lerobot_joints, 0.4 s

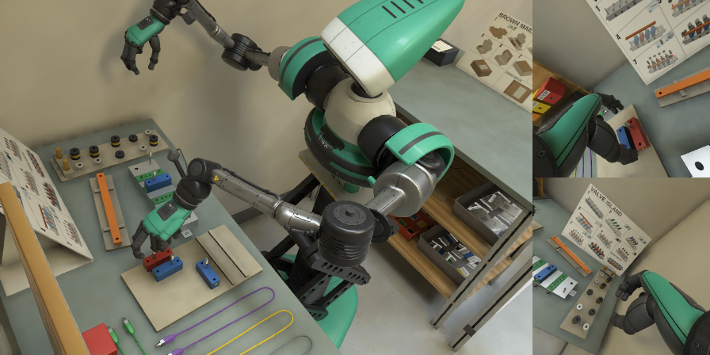R joints 29 67 18 110 73 -98 7, 447 -429 1123, 1 1 -100, 99 10 1, 30, tips 15 24 124, 24 69 125, 6 69 125, -10 40 66, -21 39 59. L joints 100 23 -101 93 55 -75 87, 572 20 940, 1 0 -100, -99 -16 -1, 79, tips 15 0 124, 24 -94 125, 6 -94 125, -10 -40 66, -21 -39 59. Torso joints 259. Base. Camera 800 638 1801, -46 -57 -68, -85 50 16
{"right_j1.pos": 28.7, "right_j2.pos": 66.6, "right_j3.pos": 17.6, "right_j4.pos": 109.6, "right_j5.pos": 73.0, "right_j6.pos": -97.8, "right_j7.pos": 7.4, "right_grip.pos": 31, "right_thumb_x.pos": 14.8, "right_thumb_y.pos": 24.0, "right_thumb_z.pos": 124.0, "right_index_x.pos": 23.6, "right_index_y.pos": 68.8, "right_index_z.pos": 125.4, "right_middle_x.pos": 6.0, "right_middle_y.pos": 68.8, "right_middle_z.pos": 125.3, "right_ring_x.pos": -10.1, "right_ring_y.pos": 40.4, "right_ring_z.pos": 66.3, "right_little_x.pos": -21.1, "right_little_y.pos": 39.5, "right_little_z.pos": 59.4, "left_j1.pos": 100.0, "left_j2.pos": 23.1, "left_j3.pos": -101.5, "left_j4.pos": 92.7, "left_j5.pos": 54.8, "left_j6.pos": -74.7, "left_j7.pos": 86.8, "left_grip.pos": 83, "left_thumb_x.pos": 15.1, "left_thumb_y.pos": 0.5, "left_thumb_z.pos": 124.2, "left_index_x.pos": 23.9, "left_index_y.pos": -94.0, "left_index_z.pos": 125.4, "left_middle_x.pos": 6.2, "left_middle_y.pos": -93.6, "left_middle_z.pos": 125.1, "left_ring_x.pos": -9.6, "left_ring_y.pos": -40.1, "left_ring_z.pos": 65.9, "left_little_x.pos": -21.0, "left_little_y.pos": -39.0, "left_little_z.pos": 59.4, "t1.pos": 259.0, "forward.pos": 0.0, "left.pos": 0.0, "turn_left.pos": 0.0}

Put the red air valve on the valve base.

{"right_j1.pos": 28.7, "right_j2.pos": 66.6, "right_j3.pos": 17.5, "right_j4.pos": 109.5, "right_j5.pos": 73.0, "right_j6.pos": -97.8, "right_j7.pos": 7.4, "right_grip.pos": 31, "right_thumb_x.pos": 15.1, "right_thumb_y.pos": 23.6, "right_thumb_z.pos": 124.4, "right_index_x.pos": 23.8, "right_index_y.pos": 69.0, "right_index_z.pos": 124.6, "right_middle_x.pos": 6.0, "right_middle_y.pos": 68.9, "right_middle_z.pos": 125.4, "right_ring_x.pos": -10.2, "right_ring_y.pos": 40.8, "right_ring_z.pos": 66.4, "right_little_x.pos": -21.5, "right_little_y.pos": 39.5, "right_little_z.pos": 59.3, "left_j1.pos": 98.5, "left_j2.pos": 22.8, "left_j3.pos": -101.9, "left_j4.pos": 92.0, "left_j5.pos": 54.0, "left_j6.pos": -73.8, "left_j7.pos": 87.0, "left_grip.pos": 82, "left_thumb_x.pos": 14.9, "left_thumb_y.pos": -0.2, "left_thumb_z.pos": 124.1, "left_index_x.pos": 23.9, "left_index_y.pos": -93.4, "left_index_z.pos": 125.3, "left_middle_x.pos": 6.2, "left_middle_y.pos": -93.8, "left_middle_z.pos": 125.1, "left_ring_x.pos": -9.6, "left_ring_y.pos": -40.3, "left_ring_z.pos": 65.7, "left_little_x.pos": -20.8, "left_little_y.pos": -38.9, "left_little_z.pos": 59.3, "t1.pos": 259.0, "forward.pos": 0.1, "left.pos": 0.1, "turn_left.pos": 0.0}
